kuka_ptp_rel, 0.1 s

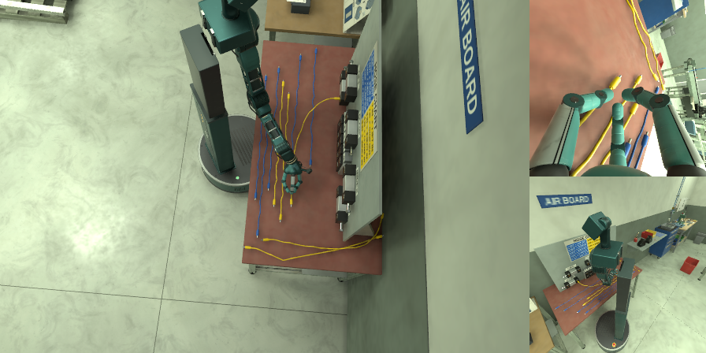R joints 86 17 58 24 -32 59, 81 -557 45, -39 -74 -55, -89 17 42, 16, tips 0 -16 152, 14 8 152, -14 8 153. Torso joints 805. Base. Camera -346 -1001 2122, 15 26 -95, 90 -43 3

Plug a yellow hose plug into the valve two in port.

PTP_REL {A1 0.28, A2 1.64, A3 -3.49, A4 1.96, A5 1.50, A6 -2.35}
